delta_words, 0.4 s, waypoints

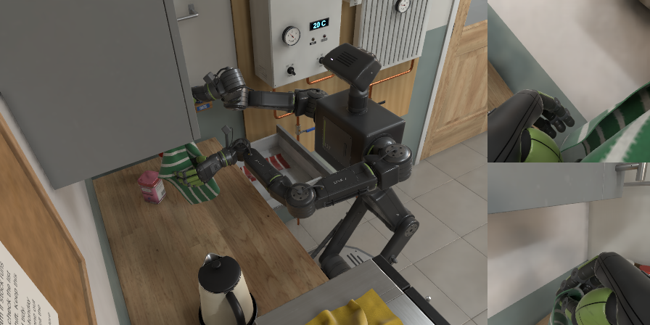R -280 626 1031, -58 71 -40, -76 -29 58, 0, tips 18 51 120, 25 58 126, 4 49 123, -13 49 122, -28 51 109. L -292 809 1002, -97 15 20, 20 0 98, 44, tips 15 -18 125, 21 -77 125, 4 -78 125, -13 -75 122, -28 -76 109. Base. Camera 2002, -6 62 78, 100 9 0

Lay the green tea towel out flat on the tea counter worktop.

R right 0 tipaway 0t501521488i495479491m500497498r500500500l500501500 L right 6 away 1 close 15t500492500i500508500m500508500r500508500l500507500 B500500500
